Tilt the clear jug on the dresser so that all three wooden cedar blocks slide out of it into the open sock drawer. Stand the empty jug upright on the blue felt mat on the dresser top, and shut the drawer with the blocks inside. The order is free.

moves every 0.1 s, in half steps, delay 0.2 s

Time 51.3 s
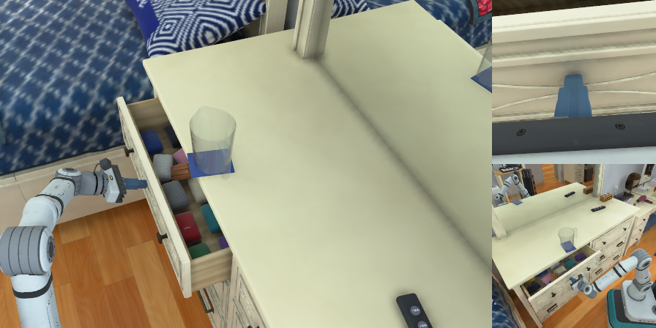C550 R446803483583543536539500408000e405732380

R538500515
R538502515
R535502513
R533500514
R533500514
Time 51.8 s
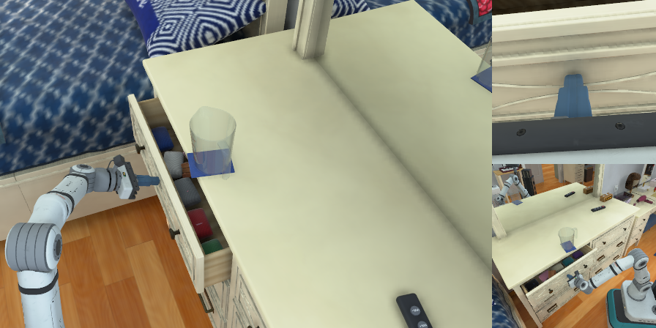C550 R455803487583543536539500408000e407734383

R531498512
R531498512
R529498510
R529498510
R524498509
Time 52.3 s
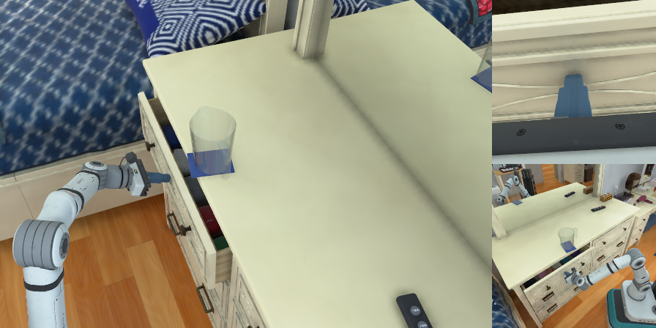C550 R463803490583543536540500408000e410735386

R522498508
R520498506
R520498506
R518498507
R515498505
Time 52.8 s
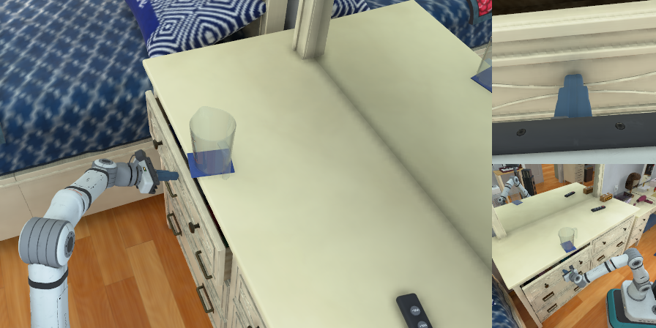C550 R468803493583543536540500408000e412736388

R511500506
R511500504
R509500504
R507500503
R507500503
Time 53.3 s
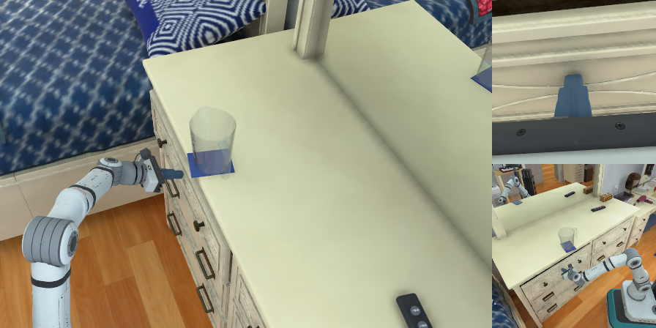C550 R472803494583543535539500408000e413737389

hold
hold
hold
hold
R502500502
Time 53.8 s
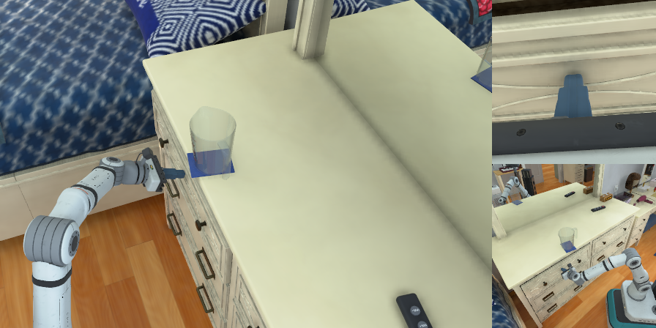C550 R473803494583543536539500408000e414737389

R507500503
R509500504
R509500504
R509500502
R509500504
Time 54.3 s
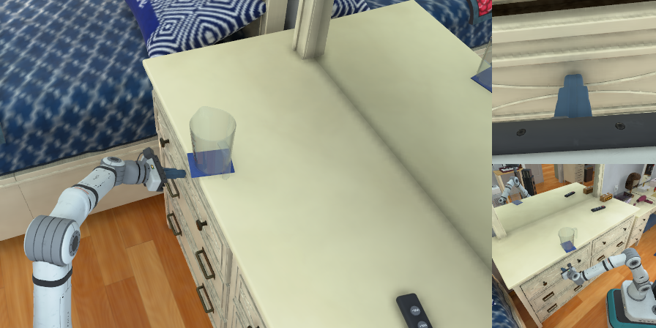C550 R474803495583543535539500408000e414737390

R511500504
R511500504
R509500502
R507500503
hold
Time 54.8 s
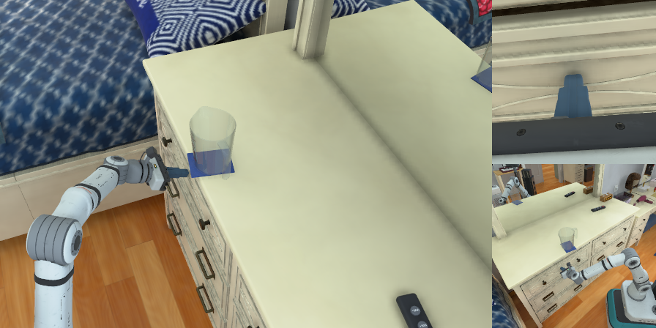C550 R476803496583543536539500408000e415737391

hold
R502496502
R496494499
R482488491502500498500
R464484485502500498540
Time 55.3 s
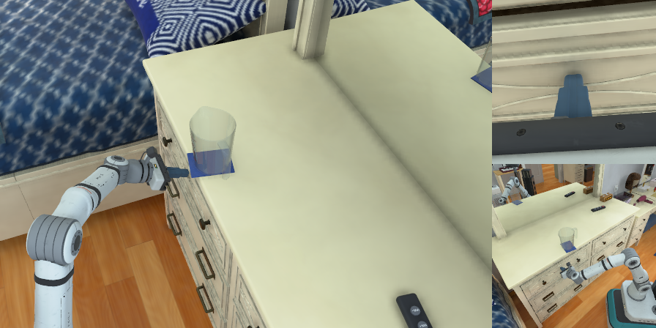C550 R476803496583543535539500408000e415737391

R450476477500500500540
R444470477500500500540
R440468476500500500540
R440470476500500500540
R439470474500500500540
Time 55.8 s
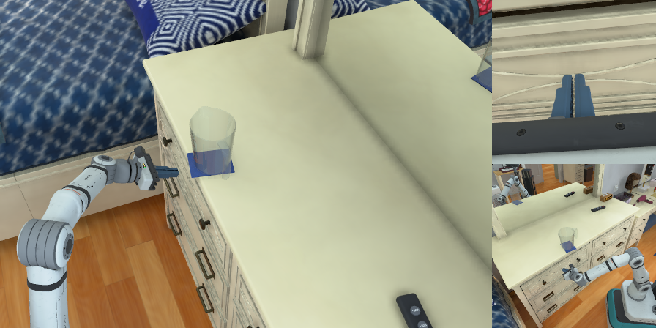C550 R467798492583542536539500408007e411734385

R439470474500500500540
R439468474500500500540
R441466473500502500540
R443470471500502500540
R443472473500500500540
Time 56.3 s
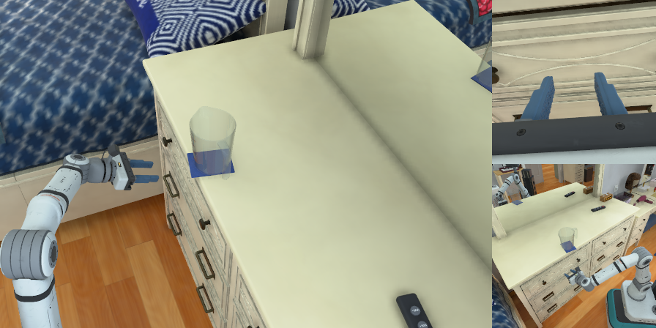C550 R451790485583542536540500408052e406731376

R450476476498500500540
R458478482
R471486488
R482490491
hold
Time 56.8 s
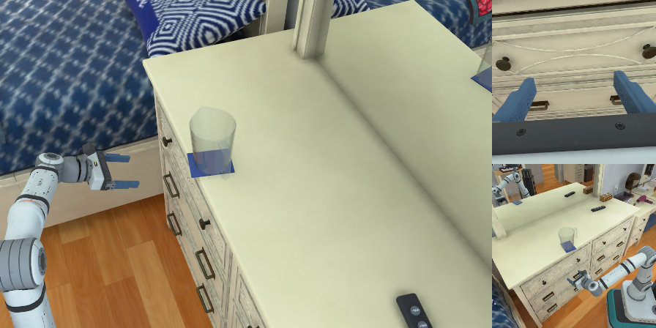C550 R437783479583542535539499408097e403729370

R498498500
hold
hold
hold
hold
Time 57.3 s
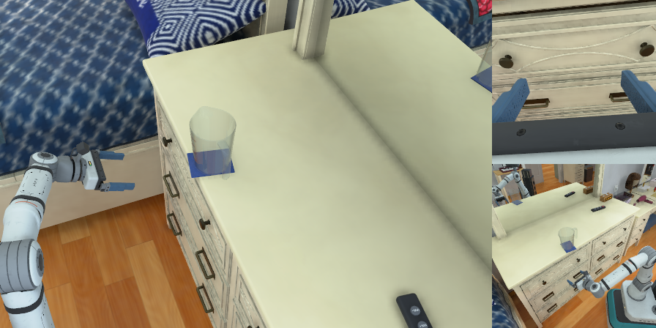C550 R435782478583542535539499408110e403728369

hold
hold
hold
hold
hold
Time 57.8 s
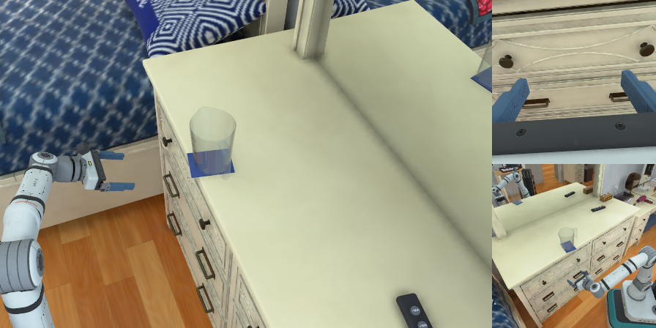C550 R435782478583542535539499408110e403728369

hold
hold
hold
hold
hold
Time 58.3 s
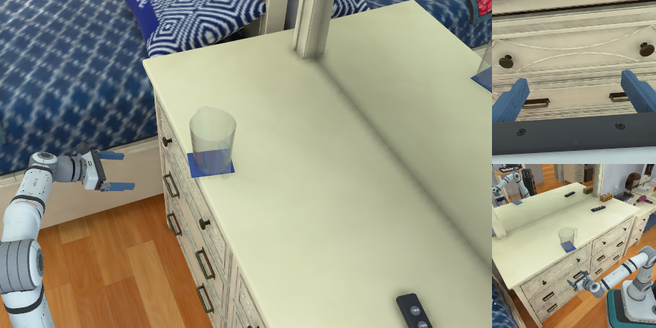C550 R435782478583542535539499408110e403728369

hold
hold
hold
hold
hold
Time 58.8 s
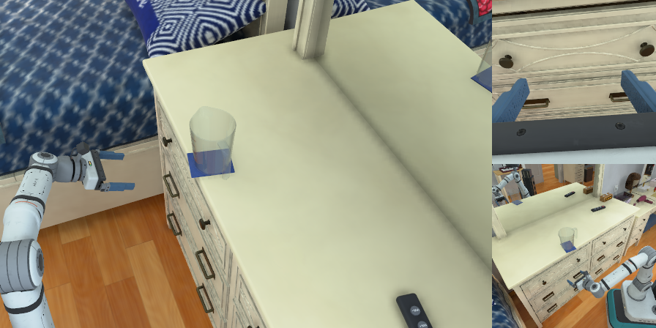C550 R435782478583542535539499408110e403728369

done
